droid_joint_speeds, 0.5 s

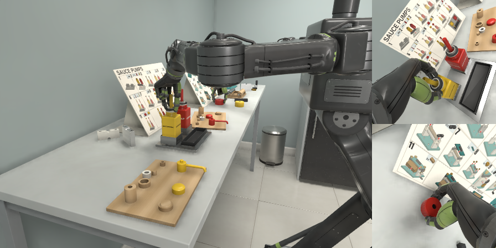R joints 91 78 -119 63 107 -28 -5, 477 -641 26, 0 0 -100, 97 -26 0, 46, tips 15 17 124, 24 78 125, 6 78 125, -10 41 58, -21 41 53. L joints 85 34 -85 96 73 -58 25, 541 49 147, -2 -1 -100, -76 65 0, 38, tips 16 -20 124, 24 -73 125, 6 -73 125, -10 -43 56, -22 -42 51. Torso joints 455. Base. Camera 232 896 372, 27 -91 -31, -96 -29 0

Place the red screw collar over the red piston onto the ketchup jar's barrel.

[0.11, 0.06, 0.05, 0.05, -0.12, -0.14, 0.06, 0.67, 0.000, 0.000, 0.000, 0.000, 0.000, 0.000, 0.000, 0.000, 0.000, -0.002, 0.003, -0.002, -0.001, 0.002, -0.004, 0.06, -0.01, 0.05, -0.01, 0.07, -0.07, -0.02, 0.40, 0.000, 0.021, 0.000, 0.000, -0.021, 0.000, 0.000, -0.022, 0.000, 0.000, 0.005, 0.013, -0.001, 0.003, 0.007, 0.000, 0.000, 0.000, 0.000]
